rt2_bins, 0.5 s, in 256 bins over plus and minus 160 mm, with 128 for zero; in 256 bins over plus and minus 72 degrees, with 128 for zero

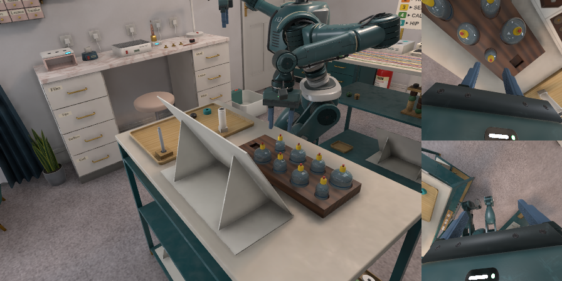R 389 -235 337, 0 0 -100, 0 -100 0, 110. L 129 555 118, 2 8 -100, 96 -28 0, 50. Base. Camera 185 1397 558, 18 -85 -50, -98 -16 -9

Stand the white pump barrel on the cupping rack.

0 128 128 128 128 128 128 0 179 84 155 122 130 114 139 128 128 128
